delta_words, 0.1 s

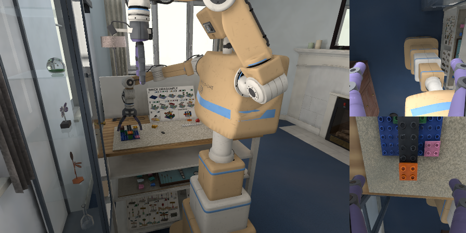R -299 537 1196, -6 100 -1, 97 6 24, 126, tips 0 -74 146, 0 73 147. L -105 95 607, -4 100 -1, -24 0 97, 126, tips 0 75 146, 0 -74 147. Base. Camera 641, 0 35 94, 100 1 0

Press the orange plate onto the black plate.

R right 0 close 19t500512500i500489500 L right 0 B500500500
